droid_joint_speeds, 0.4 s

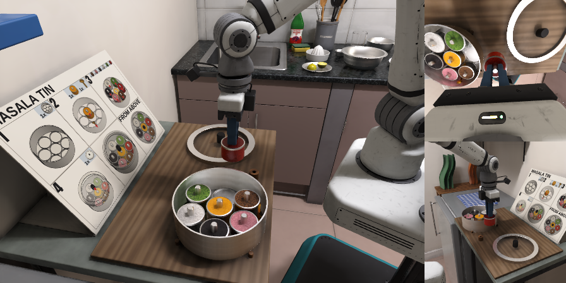R joints -48 12 109 0 59 24, 365 339 137, 0 0 -100, 41 -91 0, 12. Torso joints 443. Camera 72 793 490, 51 -65 -56, -80 -60 -3

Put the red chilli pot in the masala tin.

[-0.26, 0.13, -0.31, 0.00, 0.18, 0.26, 0.94, 0.000]
